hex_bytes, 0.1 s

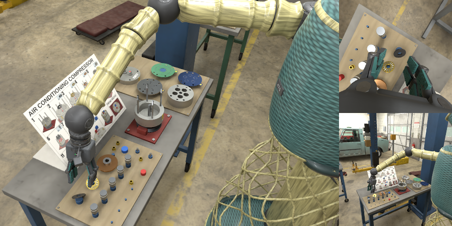R -238 885 584, -4 97 -24, -98 1 18, 56. Camera 991, 5 69 72, 100 -7 0

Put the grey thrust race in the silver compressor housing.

7C284E8508698D96CB7F7
